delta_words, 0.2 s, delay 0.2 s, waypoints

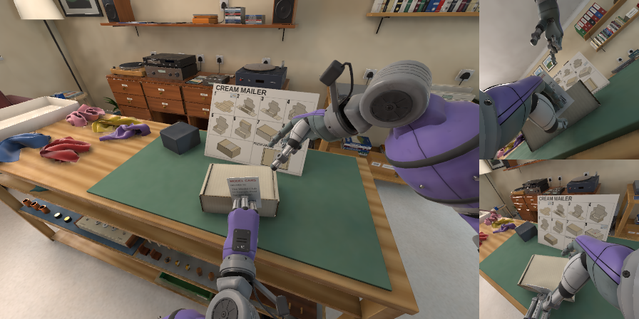R 77 238 329, -65 75 -9, 10 20 97, 69, tips 15 -10 123, 15 105 124, 6 43 77, -10 40 70. L 20 402 282, 2 61 79, -9 79 -61, 23, tips 15 -28 124, 21 -65 125, 4 -66 125, -12 -66 122. Base. Head 0 38. Camera 1292, 0 62 79, 100 0 0

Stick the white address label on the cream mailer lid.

R left 4 down 5 near 5 close 12t500510501i500487502m500500497r500500496 L away 1 tipaway 0 open 1t499500500i500500500m500500500r500500500 B500500500 E496500
